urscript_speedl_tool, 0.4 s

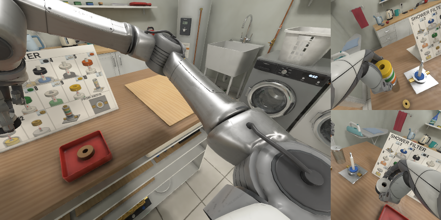R -379 209 225, -21 95 -23, -73 0 68, 40, tips 14 21 134, 26 77 135, 7 76 135, -11 47 60. L -708 185 38, 23 96 16, 57 0 -82, 38, tips 14 -22 134, 26 -76 136, 7 -76 135, -11 -47 60. Head -35 38. Camera 1266, 0 62 79, 100 0 0

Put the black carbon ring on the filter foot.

speedl(in_tool([0.180, 0.075, 0.023, 0.06, 0.00, -0.19]), a=5) # right
rq_move(194) # right
set_thumb([0.000, 0.000, 0.000]) # right
set_index([0.000, 0.000, 0.000]) # right
set_middle([0.000, 0.000, 0.000]) # right
set_ring([0.000, 0.000, 0.000]) # right
speedl(in_tool([0.000, 0.000, 0.000, 0.00, 0.00, 0.00]), a=5) # left
rq_move(199) # left
set_thumb([0.000, 0.000, 0.000]) # left
set_index([0.000, 0.000, 0.000]) # left
set_middle([0.000, 0.000, 0.000]) # left
set_ring([0.000, 0.000, 0.000]) # left
set_head([0.00, 0.00])
